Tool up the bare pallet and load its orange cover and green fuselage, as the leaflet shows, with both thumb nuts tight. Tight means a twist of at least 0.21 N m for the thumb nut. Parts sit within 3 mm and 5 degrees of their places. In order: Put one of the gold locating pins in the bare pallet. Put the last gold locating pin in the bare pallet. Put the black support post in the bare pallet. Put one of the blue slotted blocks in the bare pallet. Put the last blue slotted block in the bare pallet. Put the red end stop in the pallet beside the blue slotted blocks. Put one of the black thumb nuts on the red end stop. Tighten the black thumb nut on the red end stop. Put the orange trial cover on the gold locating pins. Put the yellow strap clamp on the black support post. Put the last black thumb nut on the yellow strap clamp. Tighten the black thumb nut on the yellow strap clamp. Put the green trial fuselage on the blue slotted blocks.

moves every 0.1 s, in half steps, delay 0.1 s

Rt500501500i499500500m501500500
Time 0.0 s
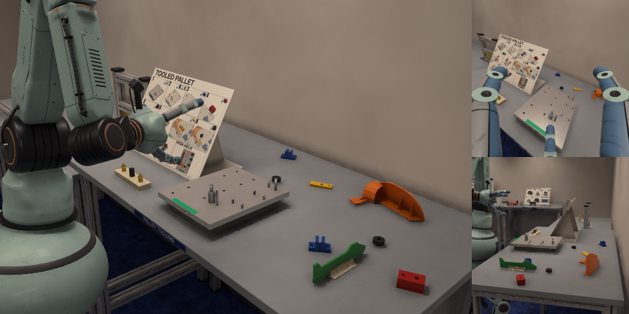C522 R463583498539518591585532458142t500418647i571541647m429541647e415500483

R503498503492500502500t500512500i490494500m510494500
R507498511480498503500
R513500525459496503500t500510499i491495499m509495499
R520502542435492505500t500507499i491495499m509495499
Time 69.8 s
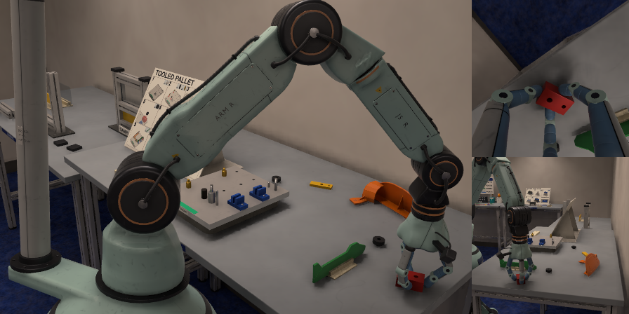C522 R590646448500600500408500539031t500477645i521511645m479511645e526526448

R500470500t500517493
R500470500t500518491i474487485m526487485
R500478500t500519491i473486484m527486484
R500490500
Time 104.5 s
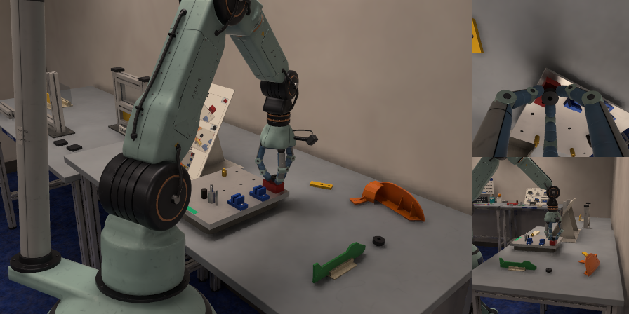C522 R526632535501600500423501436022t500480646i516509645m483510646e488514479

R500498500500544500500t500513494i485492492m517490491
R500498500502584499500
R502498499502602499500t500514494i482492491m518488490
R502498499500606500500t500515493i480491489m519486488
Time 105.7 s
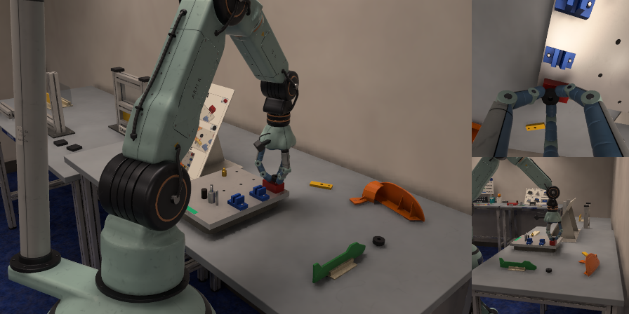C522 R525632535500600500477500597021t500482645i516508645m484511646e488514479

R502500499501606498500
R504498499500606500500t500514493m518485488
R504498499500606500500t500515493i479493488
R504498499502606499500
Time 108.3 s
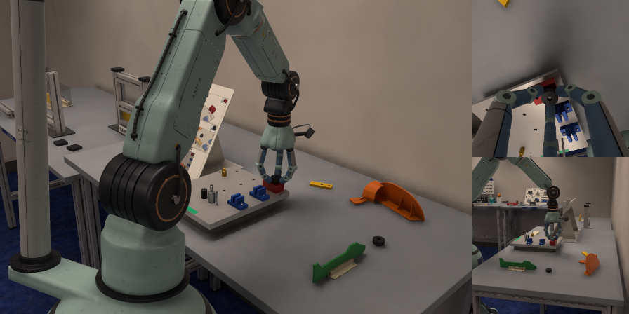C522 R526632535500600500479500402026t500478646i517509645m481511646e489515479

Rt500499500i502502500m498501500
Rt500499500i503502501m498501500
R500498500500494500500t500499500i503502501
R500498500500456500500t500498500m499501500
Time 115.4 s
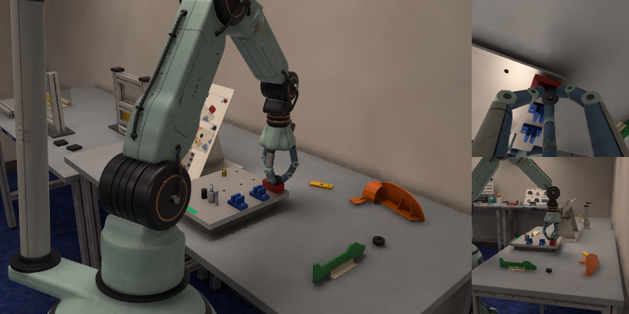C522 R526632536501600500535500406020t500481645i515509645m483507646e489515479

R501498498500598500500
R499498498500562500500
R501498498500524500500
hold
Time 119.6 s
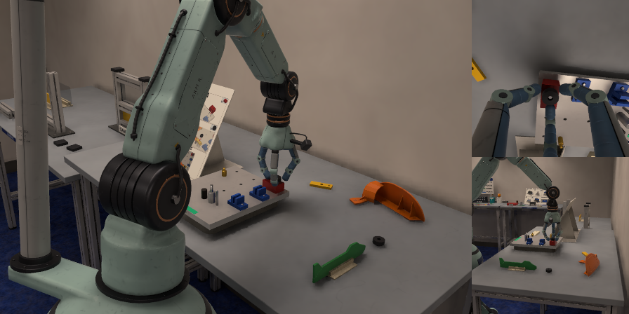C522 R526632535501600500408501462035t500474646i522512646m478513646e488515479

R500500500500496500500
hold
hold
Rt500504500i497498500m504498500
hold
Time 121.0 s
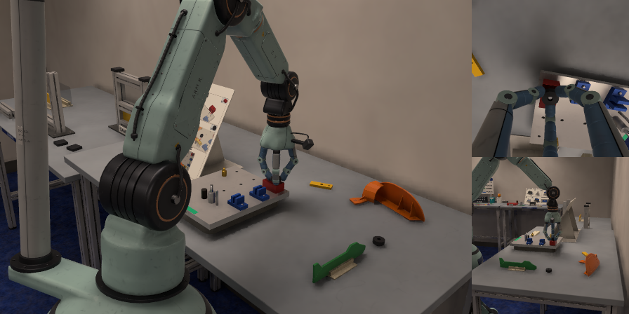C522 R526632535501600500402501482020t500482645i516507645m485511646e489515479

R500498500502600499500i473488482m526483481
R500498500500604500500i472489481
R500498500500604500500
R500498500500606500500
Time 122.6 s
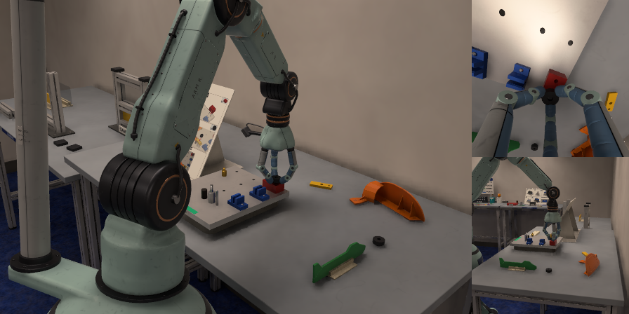C522 R525632536501600500591499542020t500482645i516508645m484510646e488515479

R501498498500568500500
R501498498500568500500
R501498498500568500500
R501498498499568498500i470491481
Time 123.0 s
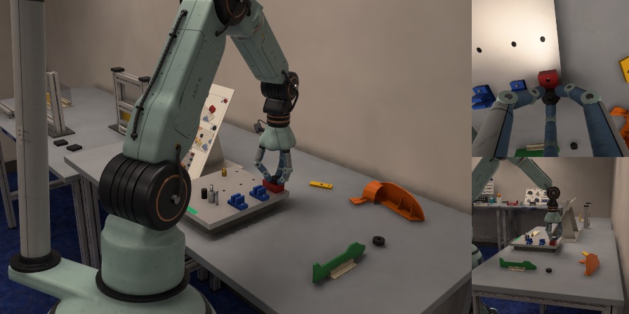C522 R525632536500600500600500492020t500482645i516507645m485510646e489515480

R501498498501568498500
R501498498502562499500i469493481m524480480
R501498498500540500500
R502498499500516500500i468496481m522477481
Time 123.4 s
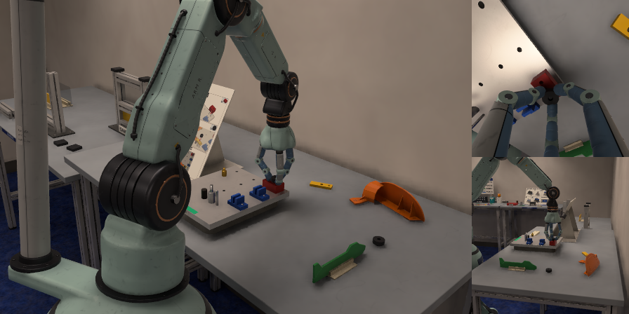C522 R525632536501600500588500452020t500483645i517504645m487512645e489515479

hold
Ri467497481m521476480
hold
Ri467498481m521475480
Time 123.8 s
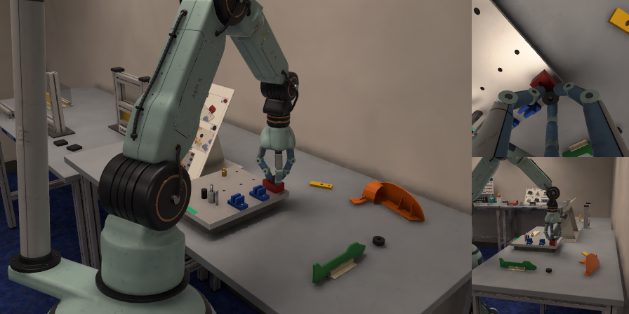C522 R525632536501600500587500451020t500483645i517505645m486512645e489515479

Rt500516492i474496486m520483486
Rt500505498i491499497m506493497
Rt500499500i501500500m499501500
Rt500497500i502502500m497501500
Rt500496500i503503500m496502500
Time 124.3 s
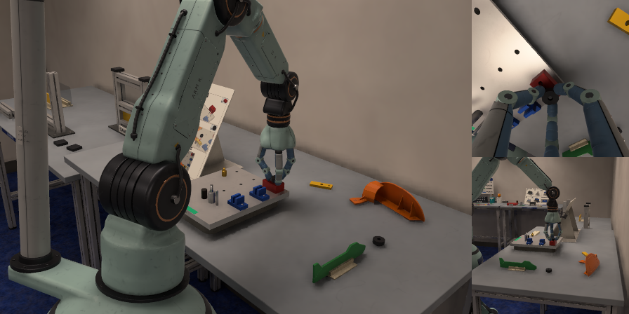C522 R526632536501600500587500451023t500480646i519504646m485513646e489515479

R499500498
Rm498501500
Rt500498500i502503500m497500500
R500500500500496500500i501504501m497499501
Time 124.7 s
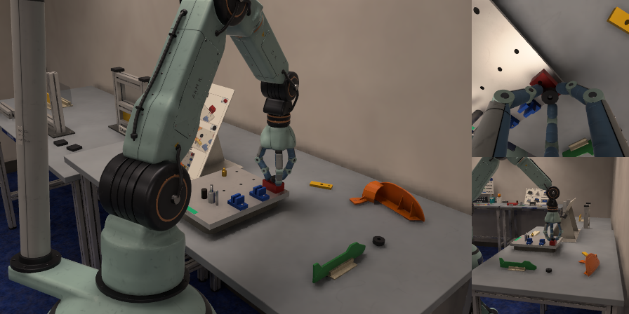C522 R526632535501600500587500450030t500477646i521507646m482515646e488514479

R500500500500478500500t500498501i501505501m497499501
R500500500498462501500
R500500500498470501500m498499500
Rt500499500
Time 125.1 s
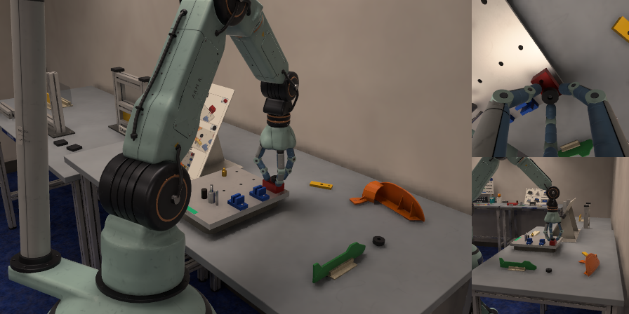C522 R526632535501600500594499467034t500475647i522512646m479513647e489515479

Rm499500500
hold
Rt500505500i496498500m504498500
hold
Rt500505500i496498500m504497500
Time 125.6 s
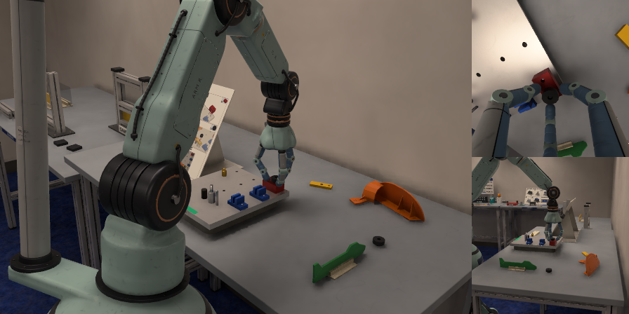C522 R526632535501600500595499469031t500477647i521512647m479512647e489515479

Rt500505500i496498500m504497500
Rt500501500i499500500m501500500
Rt500508496i491495495m509495495
Rt500512494i485491492m515492492
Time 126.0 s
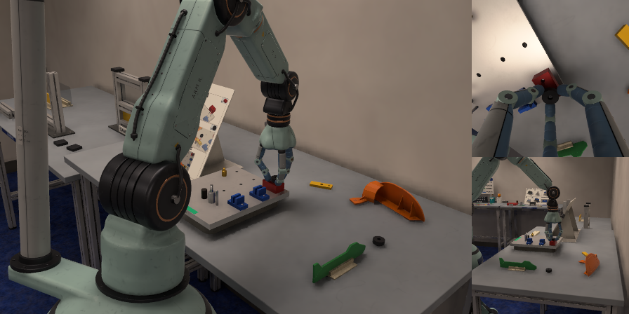C522 R525632535501600500595499469025t500480647i518511647m483510647e489515479

Rt500514493i483490490m515491491
R500500500500504500500t500516492i480489488m518490489
R500498500502530499500
R500498500502556499500m518489489
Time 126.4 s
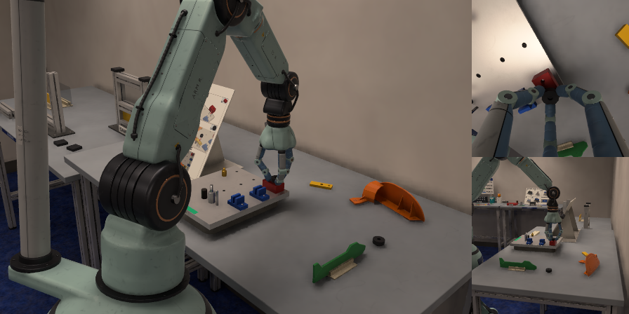C522 R525632535501600500594499465021t500481646i517509645m485509645e489515479

R500498500500568500500
R501498502500570500500t500518491i476490486m518485488
R501498502499572498500t500520489i472490484m518482486
R502498501499566498500t500522487i469491481m519477483
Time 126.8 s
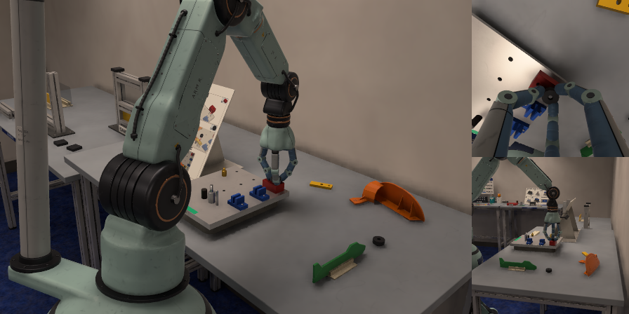C522 R525633535500600500565500424021t500482646i519504645m490514644e489515480

R502498501502544499500i467493481m516475484
Rt500522488i467494481m514474484
Ri466495481m514473484
Rt501522488i466496481m513472484
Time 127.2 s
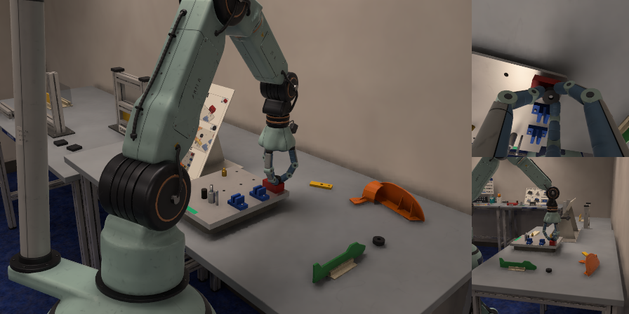C522 R525633535500600500544500410021t500482645i520504645m491515644e488515479

hold
Rt501522488i466497481m513470484
Rt501517491i473494485m512477487
Rt500506498i491498497m505493497
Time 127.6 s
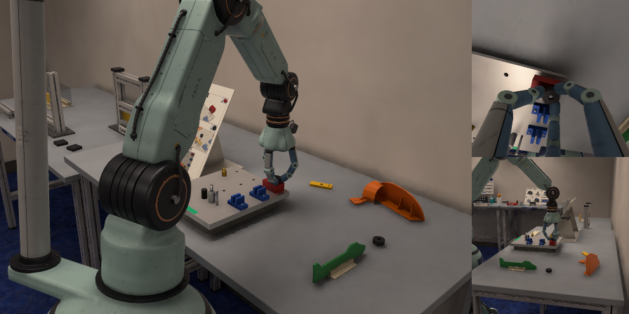C522 R525633535500600500545500410021t500482646i519504645m491514644e488515479

Rt500499500i501500500m500501500
Rt500497500i502502500m497502500
Rt500496500i503503500m495502500
Rt500492500i505508501m489502501
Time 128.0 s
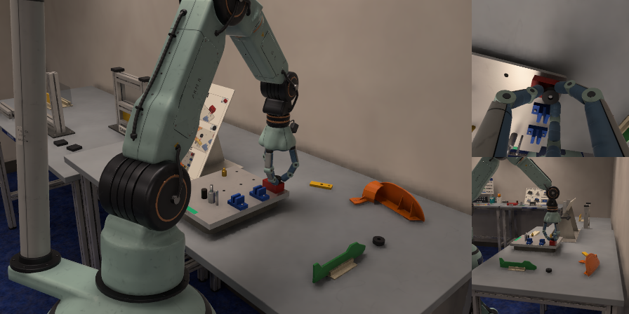C522 R526632535501600501544500410029t500477646i522506645m487517645e489514479

Rt500492500i504508501m487499501
Rt500495500m490498501
Rt500499500i500503500m495498501
Ri500502500
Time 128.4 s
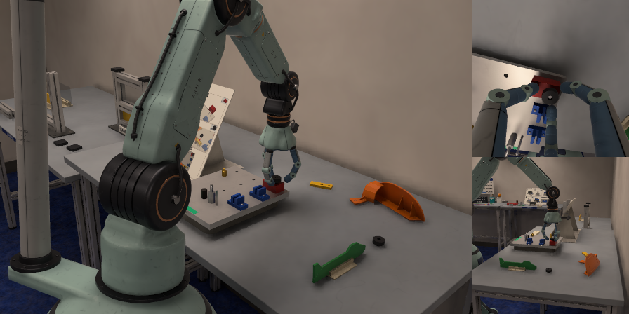C522 R525632535501600500544500410042t500471646i525514646m475515646e488514479

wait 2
R500492500
R504484499501502498500
R518470497509504494500
R534458497515506488500
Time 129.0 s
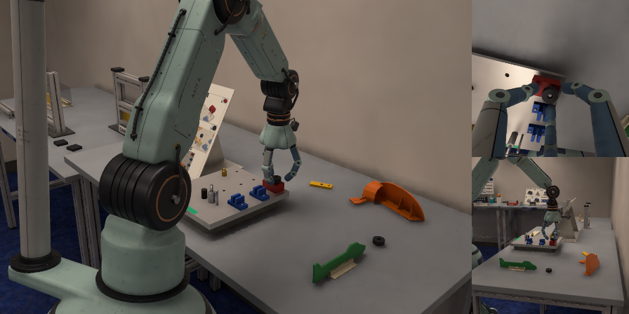C522 R526630535502600502543501410042t500471646i525514646m475515646e487513477

R561452494524512481500
R583456492529518478500
R599466492526520481500
R610478493521520486500
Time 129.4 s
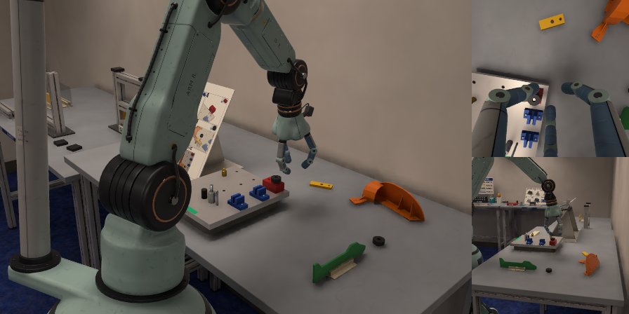C522 R541620534517597519534512407042t500471646i525514646m475515646e487508469

R617488495516522490500
R616494494509524494500
R618500493505524497500
R618508493503524495500
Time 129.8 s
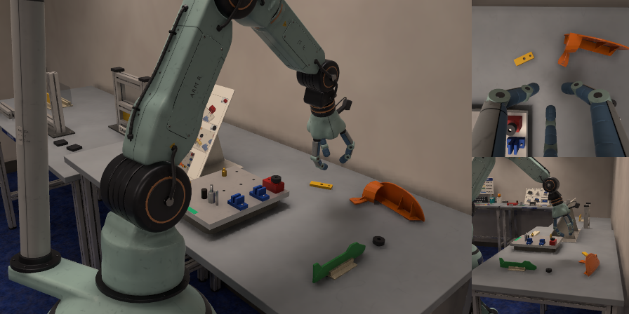C522 R570617533527593524517520404042t500471646i525514646m475515646e497513471

R616518494502524491500
R606528494503522489500
R588536497505518486500
R564540497505514486500
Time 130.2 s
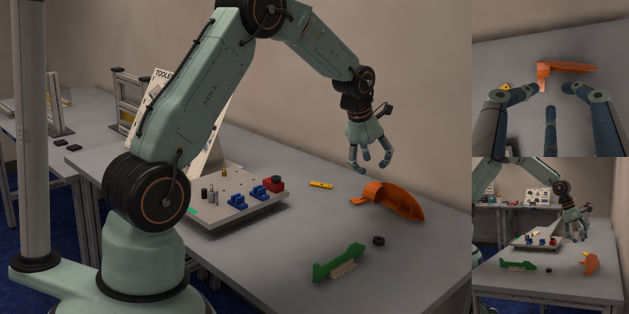C522 R591622531535591521504521402042t500471646i525514646m475515646e509523475

R537536498503510489500
R516526500502504493500
R504514501
hold
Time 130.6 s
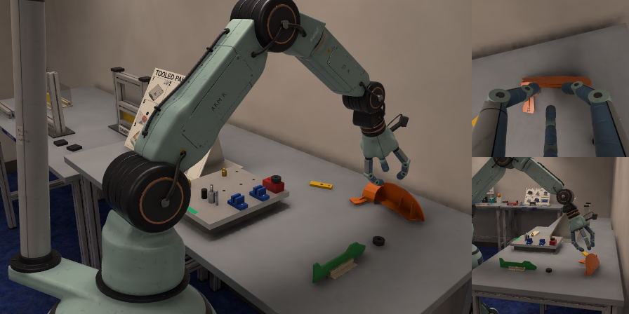C522 R598628531541589521500523403042t500471646i525514646m475515646e512526477

hold
hold
hold
R502506501t500502500i497499499m503498499
R505512503t500509497i487493495m512492495
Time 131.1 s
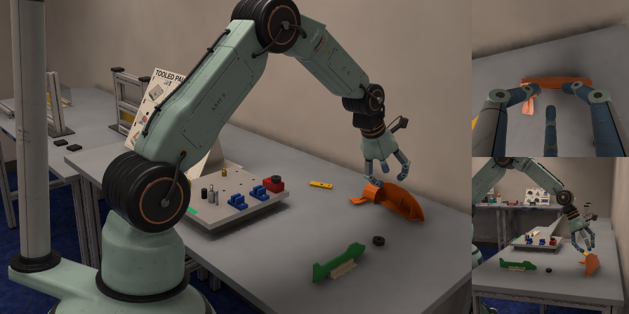C522 R599629531542588521500523403041t500472646i525514646m476515646e512527477

R510522508t500503500i496498499m504497499
R515530510t500511496i487492494m513492494
R515532508t500500501i500500501m500500501
R514530507t500508497i490494496m509494496
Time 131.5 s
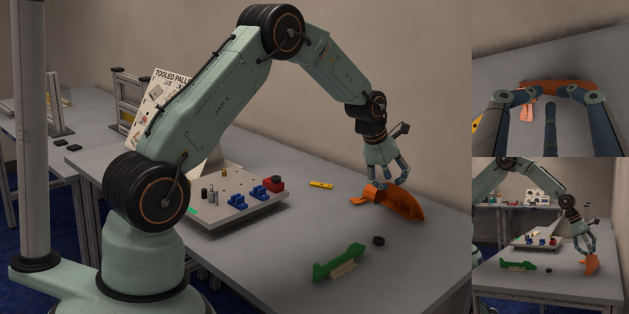C522 R602634533542588521500523403018t500481644i514507642m487508642e516531479

R509524504t500494503i509506505m492505504
R507514502i510507505
R502506501i510506505m491505504
Ri503502501
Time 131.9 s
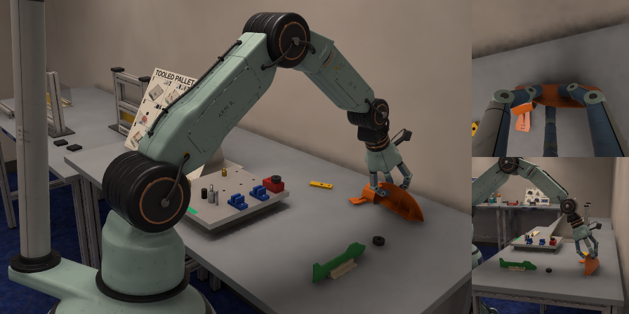C522 R603638534542588521500523403033t500476646i522513647m480512646e518534480

hold
R500500500
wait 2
Rt500505500i495497500m504498500
hold
Rt500505500i495497500m504498500
Rt500505500i495497500m504498500
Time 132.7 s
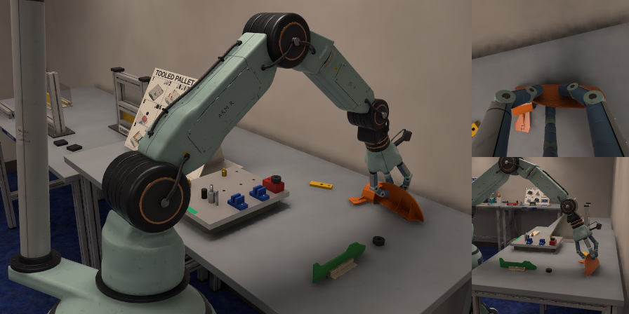C522 R603638534542588521500523403026t500479647i518511647m482511646e518534480

Rt500505500i495497500m504498500
Rt500505500i495497500m504498500
Rt500505500i495497499m504497500
Rt500505500i495497499m504497500
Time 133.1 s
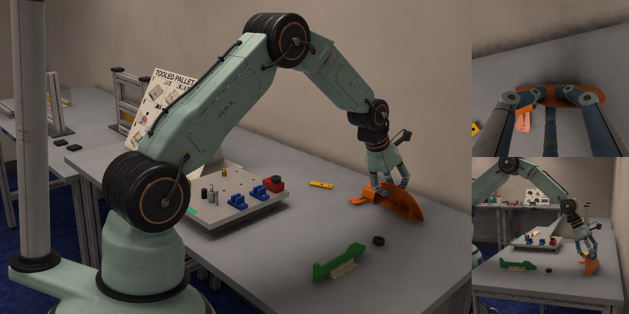C522 R603638534542588521500523403013t500486647i512507647m487508647e518534480

Rt500505500i495497500m504497500
Rt500505500i496497500m505498500
Rt500505500i495497500m505498500
Rt500501499i498499499m502499499
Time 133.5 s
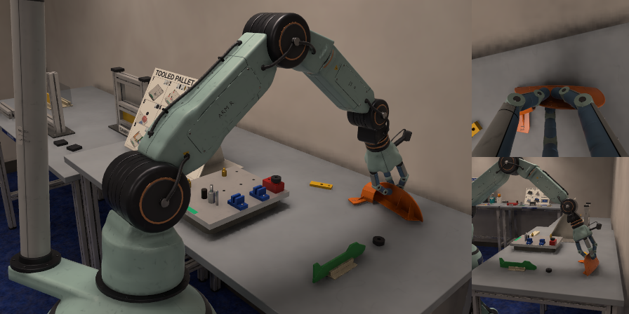C522 R603638534542588521500523403004t500491647i508504647m490506647e518534480

Rt500509494i487494492m512493492
Rt500518488i477488482m523486482
Rt500523484i472485475m529483475
Rt500522486i473485477m528483477
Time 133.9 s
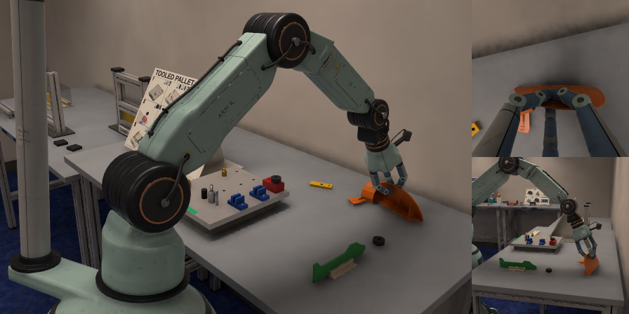C522 R603638534542588521500523403000t500493645i506503646m492505646e518534480

Ri473485477m527484478
hold
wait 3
R500496500
R500486500
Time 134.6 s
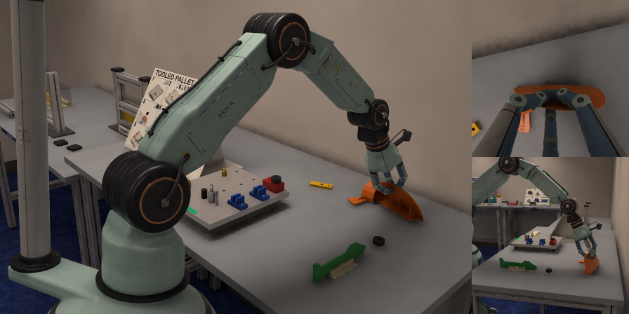C522 R603638534542588521500523403000t500494645i505503645m492505646e518534480

R500476500
R500470500
R500470500
R500476500
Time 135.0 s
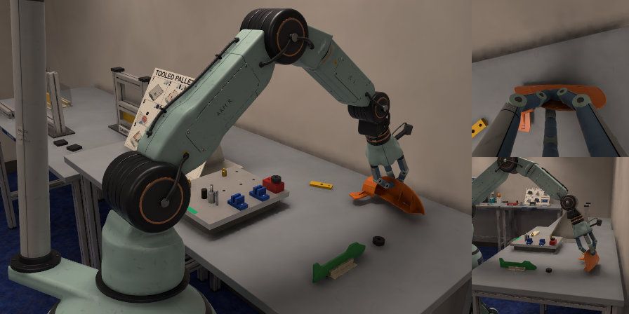C522 R603631534542588521500523403000t500494645i505503645m492505646e516531479

hold
hold
hold
R500498500
hold
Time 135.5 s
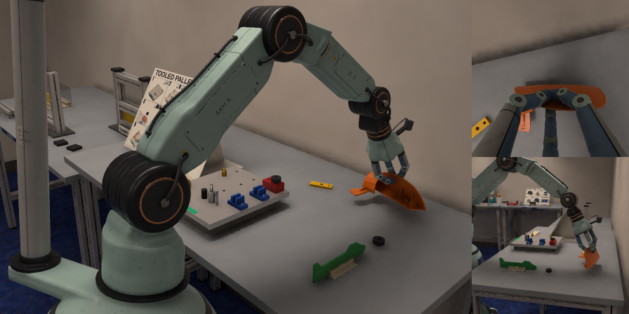C522 R603631534542588521500523403000t500494645i505503645m492505646e516531479

hold
hold
R490490501500496500500
R474476503499490502500
